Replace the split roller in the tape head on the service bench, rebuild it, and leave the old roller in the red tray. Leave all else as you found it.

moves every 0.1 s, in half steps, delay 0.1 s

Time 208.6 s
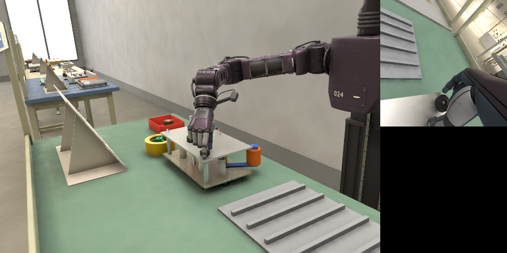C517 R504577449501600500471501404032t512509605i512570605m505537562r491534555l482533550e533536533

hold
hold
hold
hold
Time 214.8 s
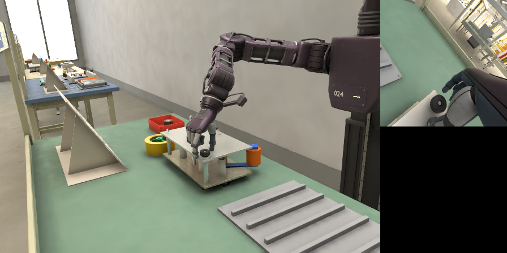C517 R504577449500600500435500424032t512508605i513570605m505536562r492534556l482533550e534514530

R504498499500462500500
R503498501500464500500
R502498499500464500500
R504500499500466500500
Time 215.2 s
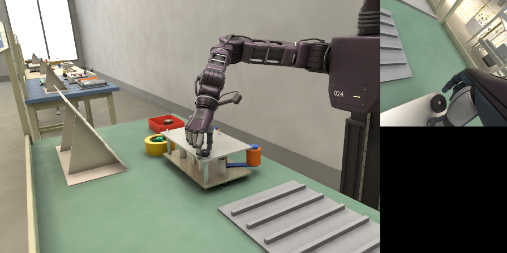C517 R504577449500600500457500410032t512508605i513570605m505536562r492534556l482533550e533517532

R502500499500472500500
R503498503500482500500
R505496518500490500500
R507496534e503492531
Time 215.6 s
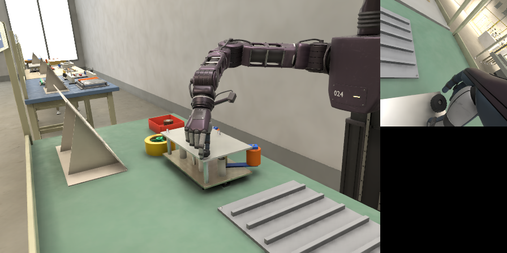C517 R504577450500600500471500404032t512508605i513570605m505536562r492534556l482533550e533520534

R500498534
R491496527
R492498529i499494501
R502500533i500492501
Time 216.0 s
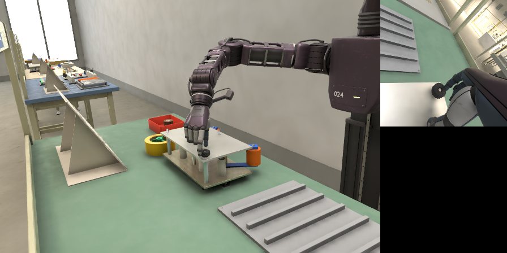C517 R502577457500600500471500404034t512509604i512575605m505536562r492534556l482533550e534519539

R526500535i500492501
R548498524i501493500
R556498489i501498500
R543498456i500502500
